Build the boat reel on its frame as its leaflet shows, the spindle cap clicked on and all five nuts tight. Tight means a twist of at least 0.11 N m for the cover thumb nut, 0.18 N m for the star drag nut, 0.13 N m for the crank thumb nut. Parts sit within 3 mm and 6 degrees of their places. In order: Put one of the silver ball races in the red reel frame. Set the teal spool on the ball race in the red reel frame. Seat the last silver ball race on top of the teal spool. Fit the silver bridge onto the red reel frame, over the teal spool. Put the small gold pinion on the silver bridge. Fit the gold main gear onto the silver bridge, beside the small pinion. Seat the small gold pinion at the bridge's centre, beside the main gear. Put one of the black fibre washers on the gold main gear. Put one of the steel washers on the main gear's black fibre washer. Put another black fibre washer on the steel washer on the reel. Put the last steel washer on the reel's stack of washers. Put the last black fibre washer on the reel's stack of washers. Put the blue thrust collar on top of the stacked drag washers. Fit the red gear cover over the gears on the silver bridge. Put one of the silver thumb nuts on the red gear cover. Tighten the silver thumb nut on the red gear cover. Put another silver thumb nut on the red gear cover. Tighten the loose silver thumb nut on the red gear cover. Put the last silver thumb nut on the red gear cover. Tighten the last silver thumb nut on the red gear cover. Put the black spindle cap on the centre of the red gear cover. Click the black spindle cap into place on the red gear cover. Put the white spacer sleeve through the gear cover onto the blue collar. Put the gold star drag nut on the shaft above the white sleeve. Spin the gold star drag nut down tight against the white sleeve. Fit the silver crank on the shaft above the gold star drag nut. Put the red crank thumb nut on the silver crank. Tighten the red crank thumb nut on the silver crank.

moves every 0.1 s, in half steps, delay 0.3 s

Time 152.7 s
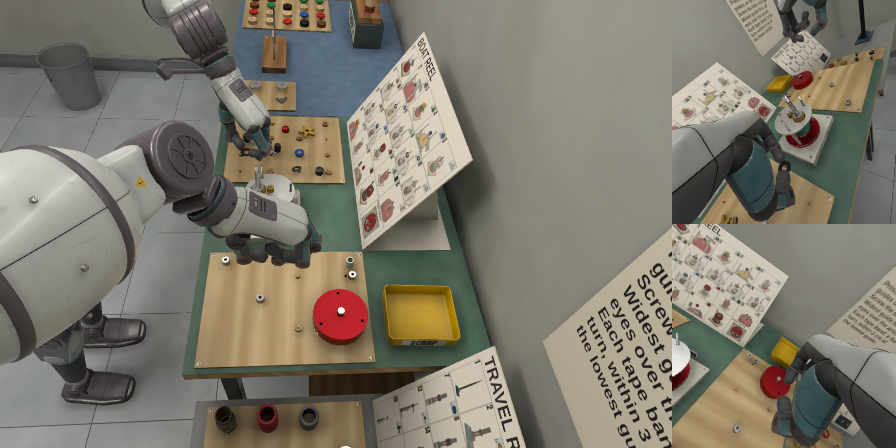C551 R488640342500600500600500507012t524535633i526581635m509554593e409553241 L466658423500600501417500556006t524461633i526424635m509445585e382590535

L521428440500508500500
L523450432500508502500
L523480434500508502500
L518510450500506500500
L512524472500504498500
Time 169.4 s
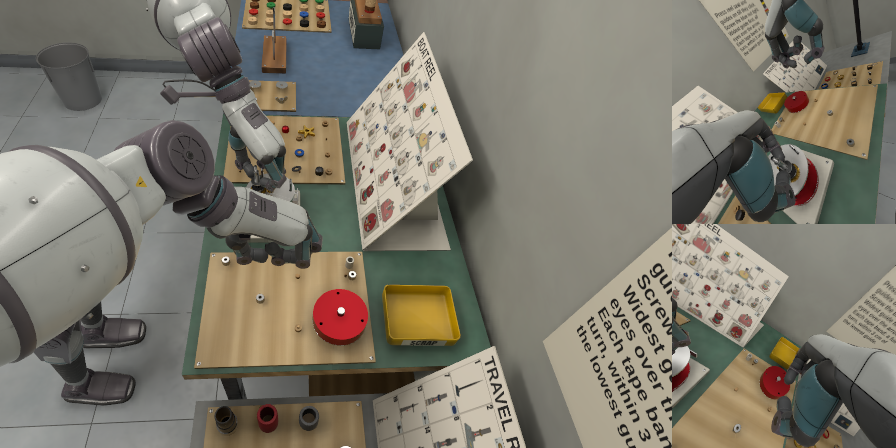C551 R488640342500600500600500507012t524535633i526581635m509554593e409553241 L475655398500600500419500559006t524462633i527425635m509445585e402597516

hold
Lt500499500i500501500
Lt500501500i500501500
Li500499500
hold
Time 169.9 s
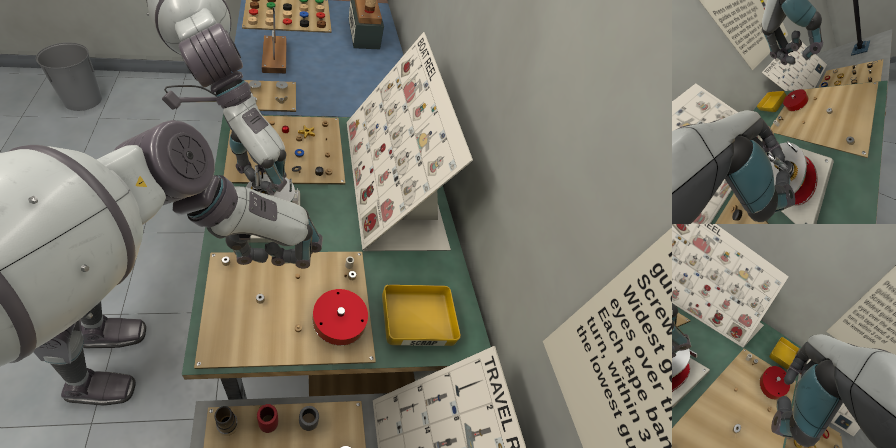C551 R488640342500600500600500507012t524535633i526581635m509554593e409553241 L475657398500600500419500559006t524462633i527425635m509445585e401598516

Lt500502500i500498500
Lt500502500i500498500
Lt500503500i499496500m500500502
Lt500501500m500500505
Lm500500506
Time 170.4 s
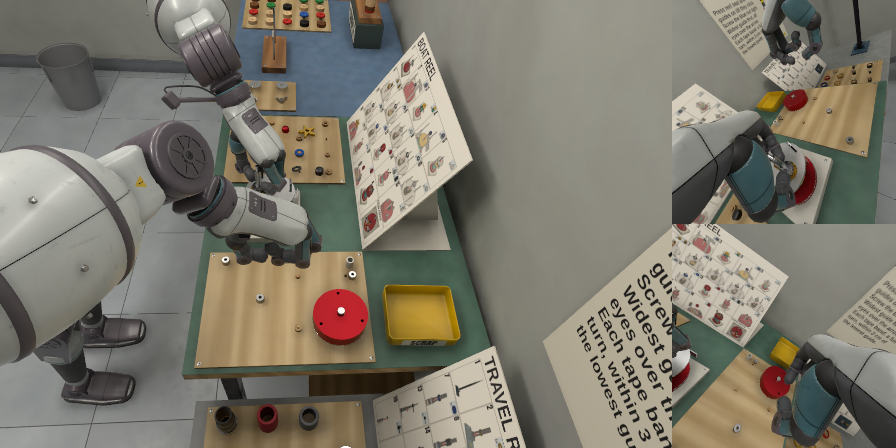C551 R488640342500600500600500507012t524535633i526581635m509554593e409553241 L475657398500600500419500559008t524463633i526423635m509445585e401598516

Li500499500m500500505
L500494500m500500503
L500482500m500500502
L502464500e510480506
L502446498e514472508
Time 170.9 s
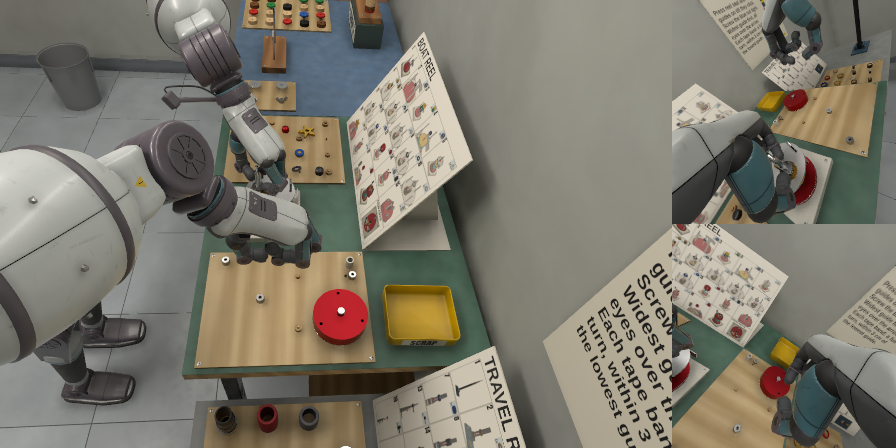C551 R488640342500600500600500507012t524535633i526581635m509554593e409553241 L475657398500600500419500559011t524464633i526420635m509445591e401598516

L504442504498496500500e510474510
L504452514496490502500
L508472528496480502500t501502500i500497500
L514486540494472502500
L516504544492466502500t500502500
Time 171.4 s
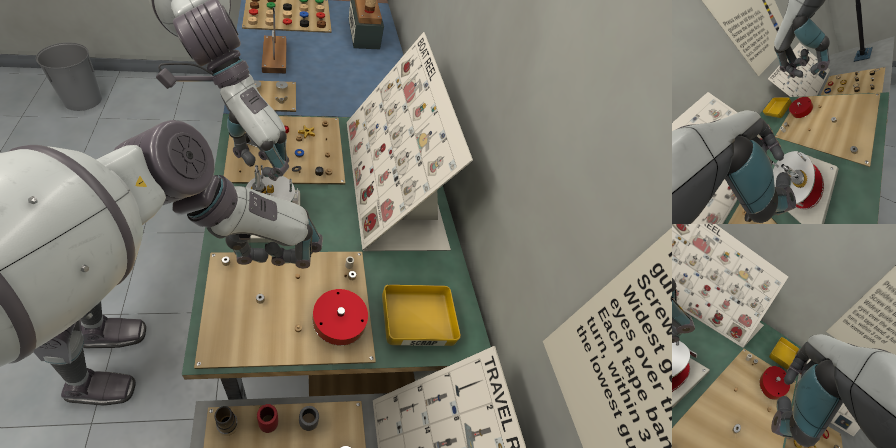C551 R488640342500600500600500507012t524535633i526581635m509554593e409553241 L476646398500600499418501557011t524464633i526419635m509445592e403593518

L514516544492464500500
L512526540492464498500
L510532536492464496500
L510536534492464496500
L508538534492464496500e470528502
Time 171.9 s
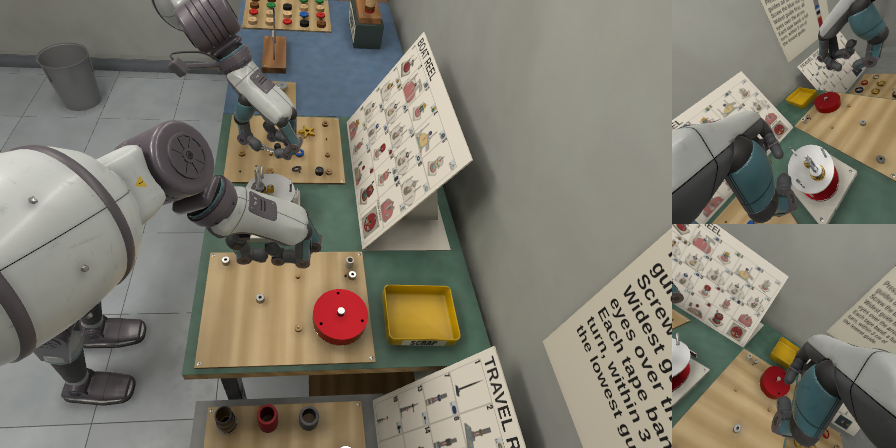C551 R488640342500600500600500507012t524535633i526581635m509554593e409553241 L479645409500600492405502532015t524466633i526417635m509445592e397595522

L510538534492464496500e472526502
L510540534492464496500
L508540534492464496500
L508538532492464496500
L508538532494466496500
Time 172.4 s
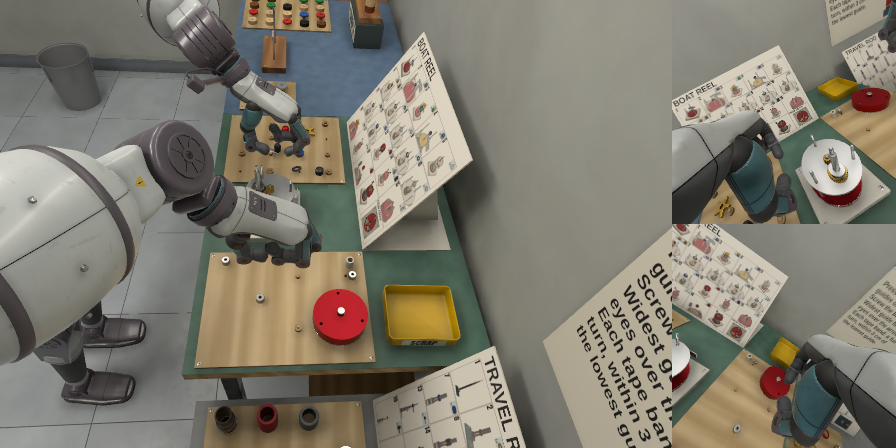C551 R488640342500600500600500507012t524535633i526581635m509554593e409553241 L482654417506599485400506499015t524466633i526417635m509445592e389602523

L508538532494466496500
L508538532492464496500e480530488
L508538532492464496500e484528484
L510538532492464496500e484530482
L510538530492464496500
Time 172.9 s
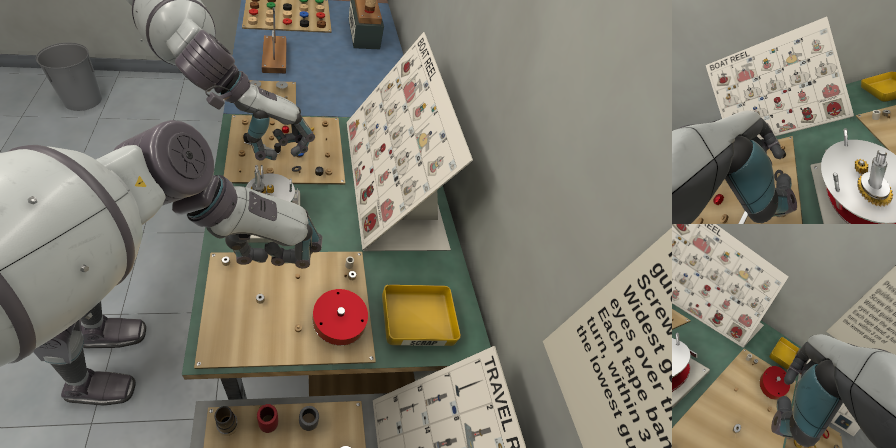C551 R488640342500600500600500507012t524535633i526581635m509554593e409553241 L485664426515597480406507467015t524466633i526417635m509445592e382611521

L506534526494470498500
L504522518496478498500
L504512510498488498500
hold
L500502502502498500500
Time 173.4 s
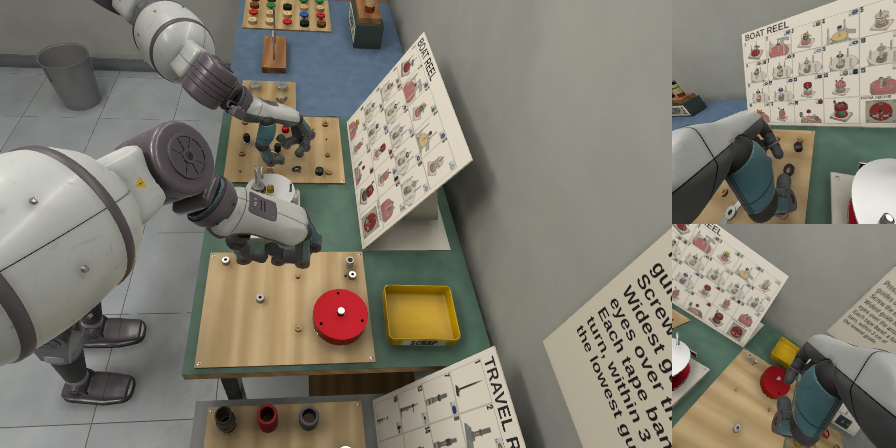C551 R488640342500600500600500507012t524535633i526581635m509554593e409553241 L488673434523595479420506440015t524466633i526417635m509445592e377619517

hold
hold
L506508500
L512518502
L514526500
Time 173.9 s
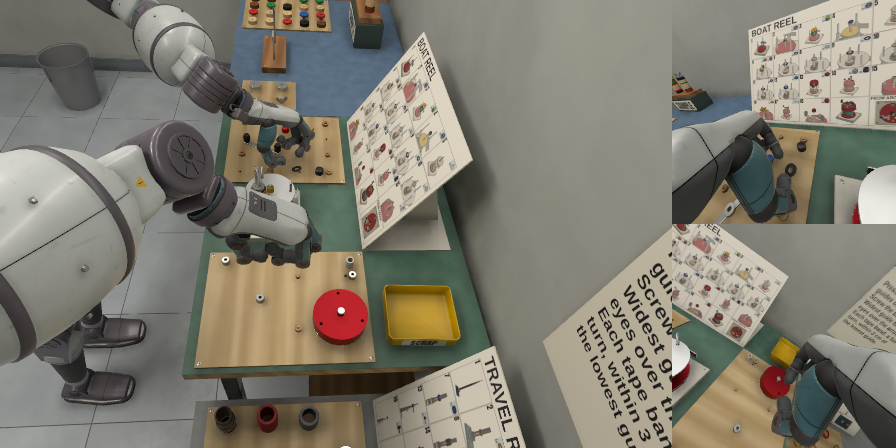C551 R488640342500600500600500507012t524535633i526581635m509554593e409553241 L488674435524595479423506437015t524466633i526417635m509445592e377620516

L514528498
L510526498e506502492
L506518498
L502508500
hold
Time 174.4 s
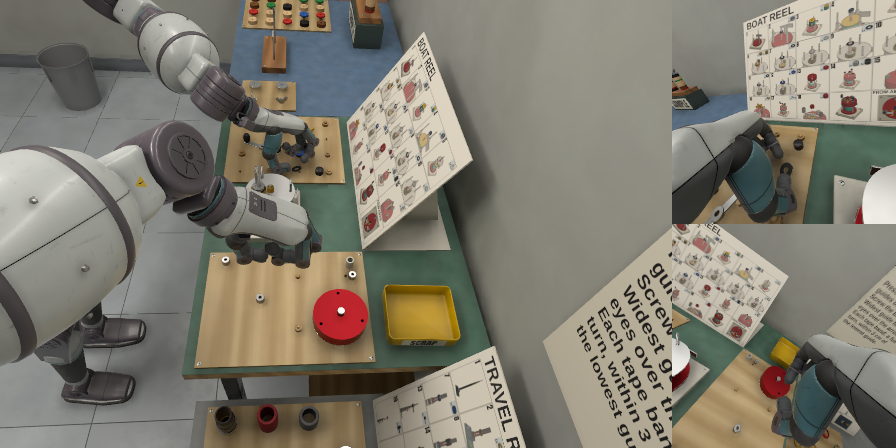C551 R488640342500600500600500507012t524535633i526581635m509554593e409553241 L491680435524595479423506437015t524466633i526417635m509445592e377622514

L500504500t500501501
Lt500499501i500502500
L500504500t500496501i500505500
Li500505500
L500504500500500500500i501505500
Li501505500
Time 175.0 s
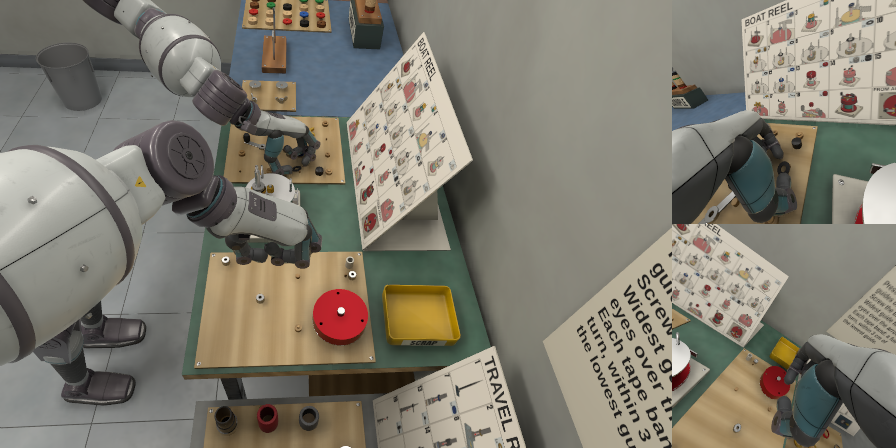C551 R488640342500600500600500507012t524535633i526581635m509554593e409553241 L491681435524595479423506437014t524466633i526417635m509445592e378622513

Li501505500
Lt499498500i500505500
Lt500502500i500501500
Lt500499499i500502498m500500498
Lt500498499m500501496
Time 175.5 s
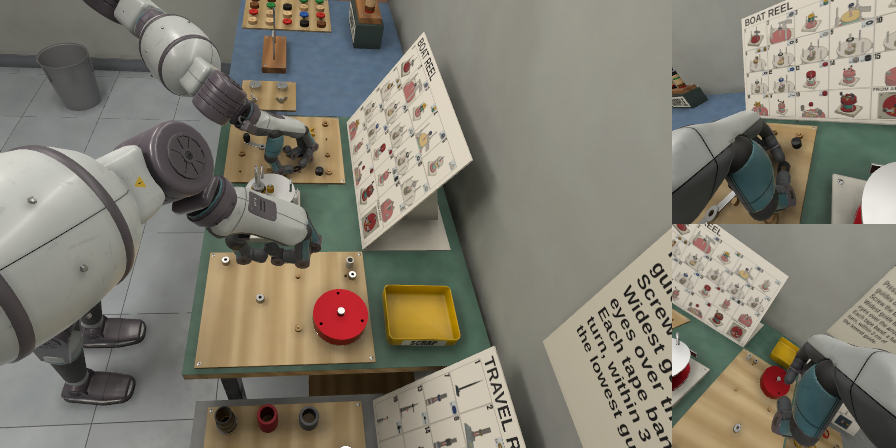C551 R488640342500600500600500507012t524535633i526581635m509554593e409553241 L491681434524595479423506437007t525462633i527425636m509445592e378622513

Lt500496499i501504498
Lm500500496
Lt500497500m500500496
Li500503500m500500496
Lm500500496
L500502500
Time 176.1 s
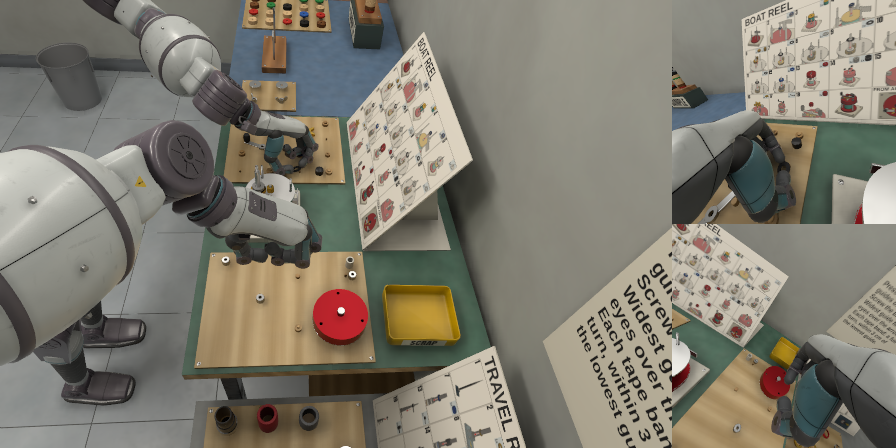C551 R488640342500600500600500507012t524535633i526581635m509554593e409553241 L491681434524595479423506437006t525462633i527426635m509446588e378622513

L500496500t500497499m500499497
L500488500
L500478498t500498499i500502499m500499498
L498474496500502500500t500499499i500501499m500500501
L494470488504514502500m500500502
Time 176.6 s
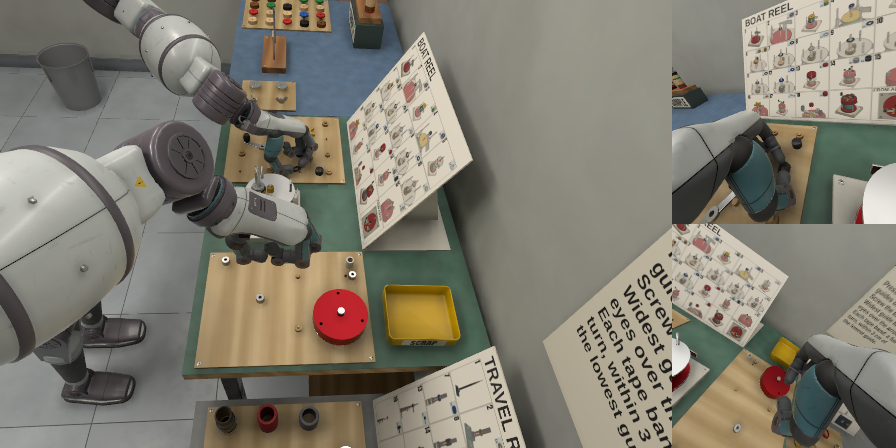C551 R488640342500600500600500507012t524535633i526581635m509554593e409553241 L491681434524595479423506437006t524462633i527426636m509446583e378622513

L492464480506526502500m500501503
L490460472508532504500
L488460470508534504500e520466522
L488458468508536504500e522462522
L488460468508536504500e520464520
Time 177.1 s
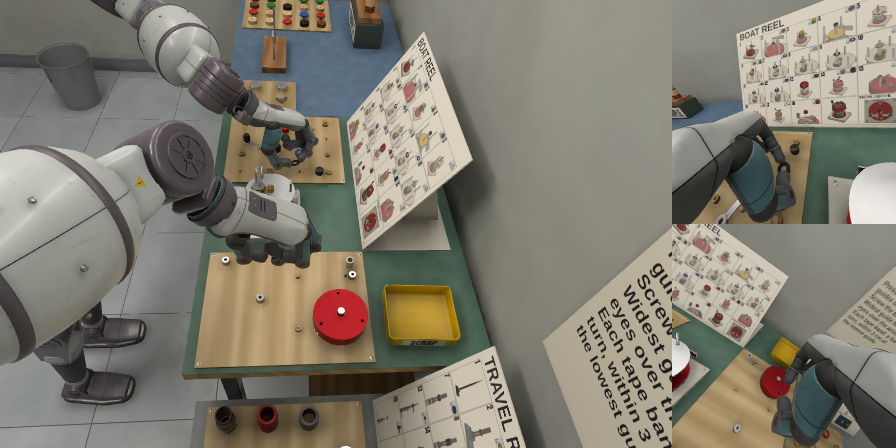C551 R488640342500600500600500507012t524535633i526581635m509554593e409553241 L490673432522595479417507444006t524462633i527426635m509445583e379619516

L490458466506536504500t500497499i500503499
L488458468508534504500t500496499m500499499
L488458468508534504500i500504499m500499498
L488458468508536504500t500497499
L488458466506536504500i501504498
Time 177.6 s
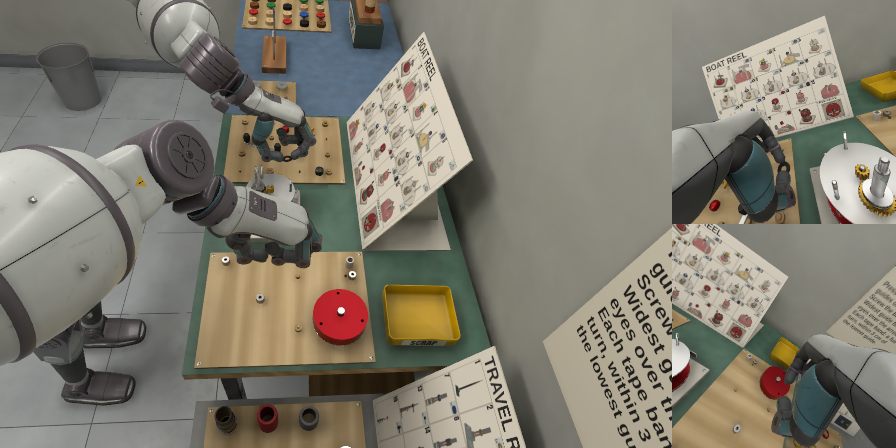C551 R488640342500600500600500507012t524535633i526581635m509554593e409553241 L487663424513598482404508474006t524462633i527426635m509446584e384610520

L488458466506536504500t501496499m500500499e530460508
L488458468508536504500m500500499
L488458468508534504500
L490458466508534504500
L488460464508536504500
